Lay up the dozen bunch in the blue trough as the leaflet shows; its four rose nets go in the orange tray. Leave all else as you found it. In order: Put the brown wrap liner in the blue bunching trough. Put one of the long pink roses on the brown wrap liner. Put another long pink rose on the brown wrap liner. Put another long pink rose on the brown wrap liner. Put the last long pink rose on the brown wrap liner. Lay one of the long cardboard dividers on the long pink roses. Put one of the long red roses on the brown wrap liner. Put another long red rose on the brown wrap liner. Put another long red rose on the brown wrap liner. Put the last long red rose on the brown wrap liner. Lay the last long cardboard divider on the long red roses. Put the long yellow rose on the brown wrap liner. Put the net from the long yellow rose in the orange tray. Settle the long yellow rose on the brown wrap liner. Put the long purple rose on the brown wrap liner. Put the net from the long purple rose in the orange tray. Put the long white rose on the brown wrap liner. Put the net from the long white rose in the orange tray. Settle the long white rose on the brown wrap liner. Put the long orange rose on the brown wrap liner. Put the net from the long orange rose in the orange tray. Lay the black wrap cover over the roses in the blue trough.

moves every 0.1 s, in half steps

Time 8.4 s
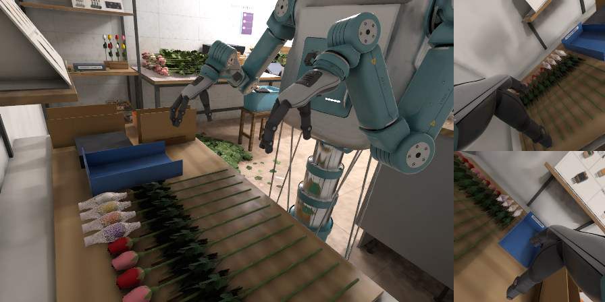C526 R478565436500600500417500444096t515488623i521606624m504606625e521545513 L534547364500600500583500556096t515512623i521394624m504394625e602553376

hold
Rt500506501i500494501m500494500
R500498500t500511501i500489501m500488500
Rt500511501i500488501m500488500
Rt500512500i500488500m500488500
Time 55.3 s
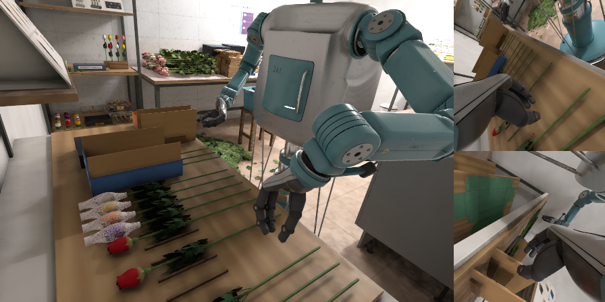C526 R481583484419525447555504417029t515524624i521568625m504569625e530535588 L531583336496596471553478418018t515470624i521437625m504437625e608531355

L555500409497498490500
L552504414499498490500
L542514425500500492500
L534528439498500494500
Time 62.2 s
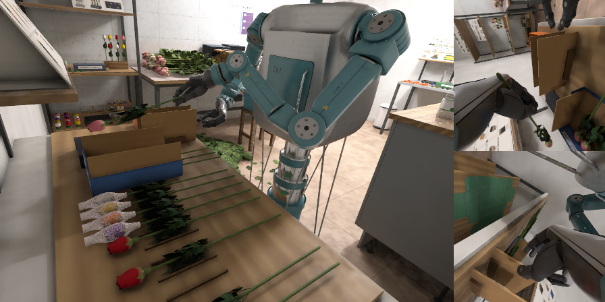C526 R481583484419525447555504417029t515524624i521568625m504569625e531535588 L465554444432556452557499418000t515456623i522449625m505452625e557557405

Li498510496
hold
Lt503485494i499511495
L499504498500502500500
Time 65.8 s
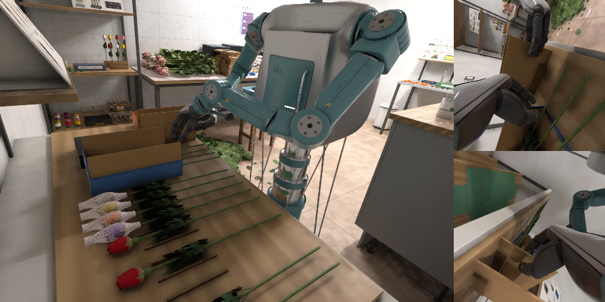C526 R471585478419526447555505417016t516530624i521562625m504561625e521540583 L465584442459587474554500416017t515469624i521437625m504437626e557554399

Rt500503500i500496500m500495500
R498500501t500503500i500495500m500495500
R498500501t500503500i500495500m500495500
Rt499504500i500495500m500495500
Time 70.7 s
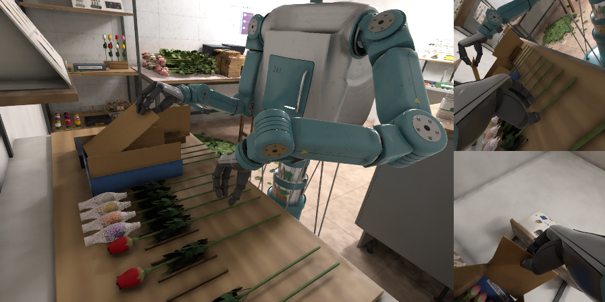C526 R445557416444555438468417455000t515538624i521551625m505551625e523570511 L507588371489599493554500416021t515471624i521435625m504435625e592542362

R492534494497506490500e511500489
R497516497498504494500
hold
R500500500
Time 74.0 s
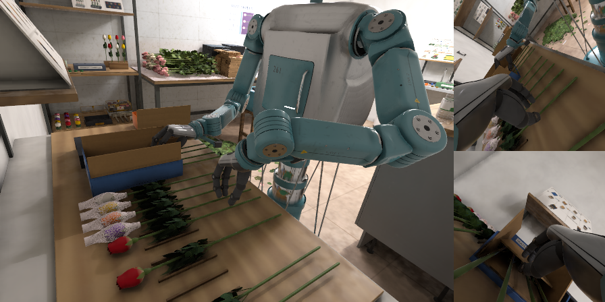C526 R453590421444567452450426456013t514528625i521556626m503557626e515570525 L507588371489599493554500416021t515471624i521435625m504435625e592542362

Rt501496499i500511500m501510499
Rt501497499i500508500m501508499
Rt500501500i500502500m501502500
R505500503t500504500m500499500 L500508500i500501500
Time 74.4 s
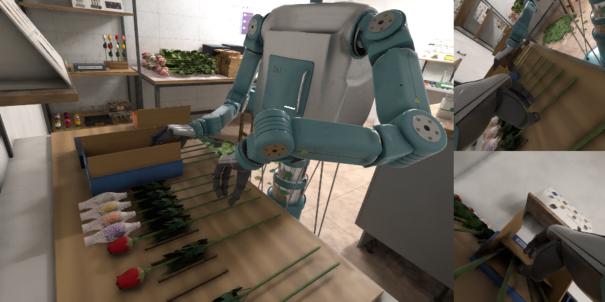C526 R453590421444567452450426455025t515525624i521566626m504566625e515570525 L507588371489599493554500416021t515471624i521435625m504435625e592542362

R522498513 L498530501
R535490524m500499500 L496544501499500502500t501499500
R540472527 L496542499t501493499i499504499m500502500
R533454522 L496530499t500496500i500504500m500503500
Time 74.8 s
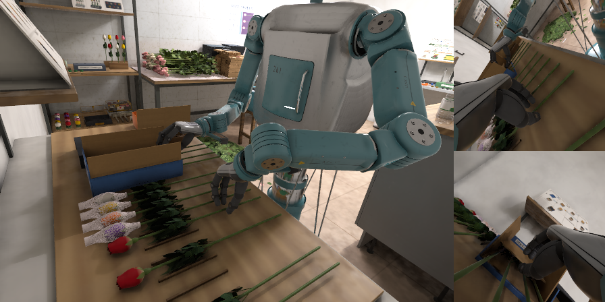C526 R459589425444567452450426455020t515529624i521564626m504565625e519570530 L507595371488599492554500416020t515471624i521436625m504435625e592544364

R520442513e492496523 L498516499t500496500i500504500m500504500
R510444506e483494513 L500506500t500497500i500503500m500504500
R505456503e485496506 Lt500496500i500504500m500504500
R505474503e493498504 L502502501i500504500m500504500
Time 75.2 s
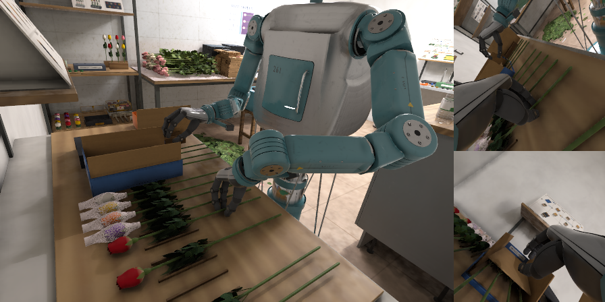C526 R463577427444567452450426455020t515529624i521564626m504564625e516569533 L506598371488599492554500416010t515465624i521441625m504440625e591545365

R502488501 Lt500497500i500504500m500505500
L500500500t500496500i500505500m500505500
Li500505500m500505500
Li500505500m500501500
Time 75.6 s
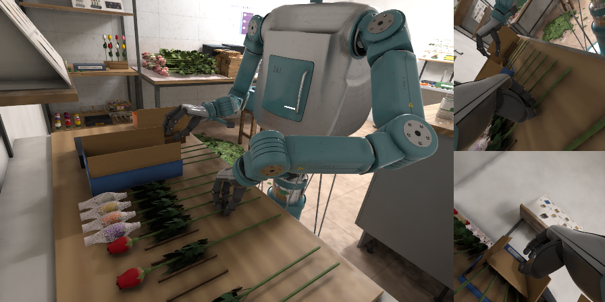C526 R463575428444567452450426455020t515529624i521564626m504564625e516569534 L506598371488599492554500416001t515462625i521446626m504445626e591545365

R502502508501500502500 L500492500499500502500t500494498i500503499m500502499
R509504527506496507500 L502478499496500507500t501486494i499507496m501504497
R518508551512492513500t500499500i500501500m500501500 L502460499490500515500t502481492i499510495m501506497
R526512576516488521500 L500444500486500524500
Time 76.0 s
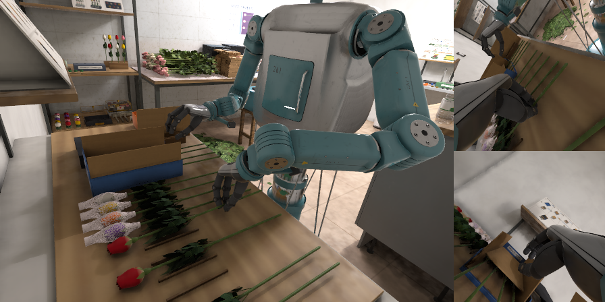C526 R465576433442566453455426451020t515529624i521564626m504565625e516568540 L506594370482598488554499416000t515458623i521449624m505446625e595544364

R533514593519486524500t500498500i500502500m500502500 L498436501483502529500t502486495m500507497
R537514600521486525500e509452611 L496438499481502532500t501494498i499505498m500502499
R537514600522486527500t500498500i500502500m500502500 L491442498481500532500t502496499i499505498
R535512600522484527500 L489448499480500532500t502493497i499506497
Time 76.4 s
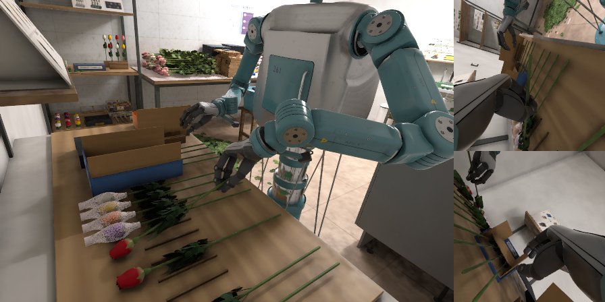C526 R472578454434561456475427436024t515527624i521566626m504567625e519558563 L505580370461589475553500415000t514456623i521448625m505449624e604542362

R535512600521484525500i500502500m500502500 L490450501480502532500t502492497i499507497m500502499
R532514599521486525500t500499500m500501500e486412588 L494450502481502532500
R526514592522486527500t500499500m500501500e473412569 L498454509481500532500t502491497e535504507
R517510574522484527500e470422549 L499458527481500530500e533512514
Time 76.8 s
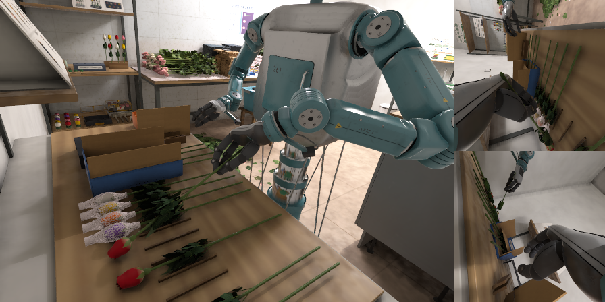C526 R478581475428555457497435424027t515526624i521568626m504568626e516540582 L502569370442573463553499415000t514456622i521448625m504448624e611541362

R510508555524484527500 L494460549484500527500t502495499i500505499m500501500e516522521
R503510545524484527500 L480464574490500517500t502497499i500504499e481540530
R500510537522484527500 L465470588494500510500t502496499i500505498
R496506530522486527500 L456472592496500507500
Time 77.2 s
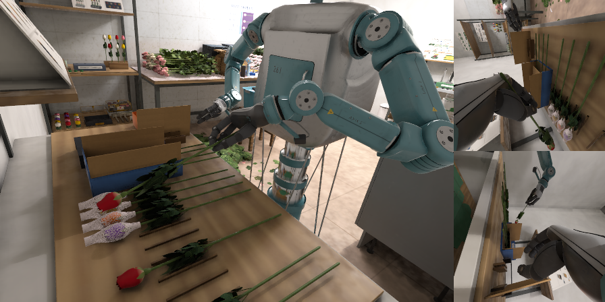C526 R479582485423547456519450415027t515526624i521568626m504568626e509529587 L498561384433561458553499415000t515456623i521448625m504448624e608549368

R494504524524486527500 L454472593498500507500
R493502522524484527500 L456474592497500505500i499505498
R492504523522484527500 L456476592497500505500
R491504521522484527500 L454482593
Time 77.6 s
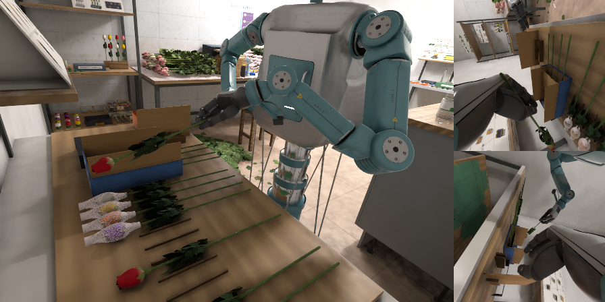C526 R477582491420538454537470412027t515526624i521568626m504568626e504521588 L488555403431557456553499415000t514456623i521448625m504448625e591558379

R491504519522484527500 L457488588499500502500e427526567
R490504517524484527500 L462492576
R490504515521486525500 L470494560
R491502513518488522500 L480498541
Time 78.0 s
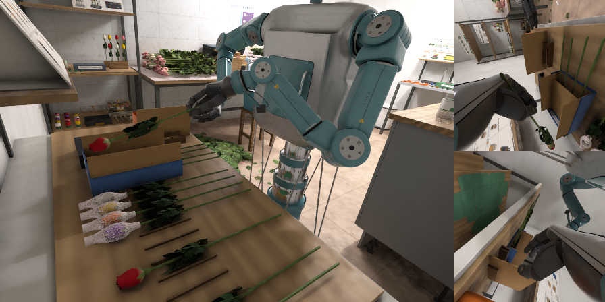C526 R475583494419530450550491414027t515526624i521568626m504568626e499515588 L480553418430556455554499416000t514456623i521448625m504448625e577561391

R492502510515490519500 L488500526
R494502508511492511500 L495500514
R497502505506494507500
R499500502503498503500
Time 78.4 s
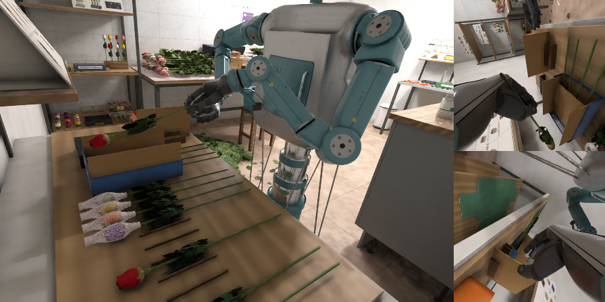C526 R474583496419525447556506418027t515526624i521568626m504568626e497512587 L478553423430556455553499416000t514456623i521448625m504448625e574562393

hold
hold
L501518498501506502500
L501540498501510502500
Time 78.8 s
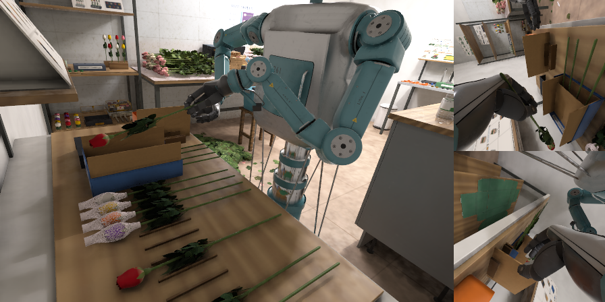C526 R474583496419525447556507418027t515526624i521568626m504568626e496512587 L478554423430556456553500415000t514456623i521448625m504448625e576562393

L501562496501508502500
L497572497
L495570497
L493560498501500498500
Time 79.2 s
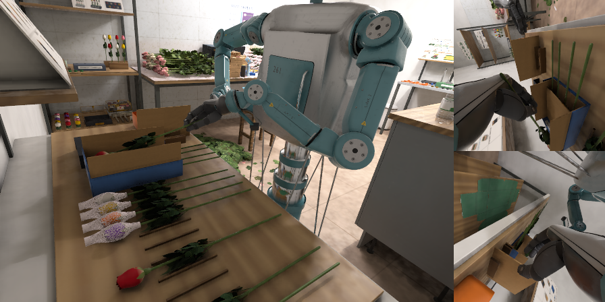C526 R474583496419525447556507418027t515526624i521568626m504568626e496512587 L477568422427555459549500413000t514456623i521448625m504448625e583564392

L498550499505500488500
L502542499511498480500
L504538499514496474500
L504536499517496471500
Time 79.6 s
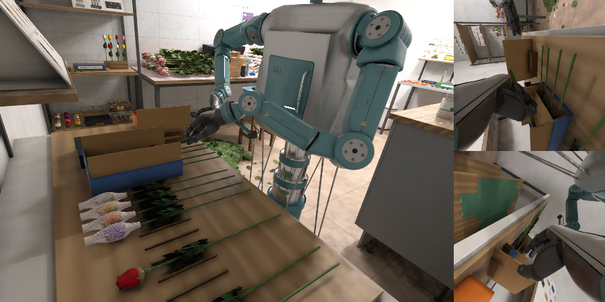C526 R474583496419525447556507418027t515526624i521568626m504568626e496512587 L478579422436567463550500414000t514456623i521448625m504448624e582564392

L504534499517496471500e478494504
L504532499517496471500e479494506
L501530498514498474500e478494504
L501526498513498478500t502495498m500502499
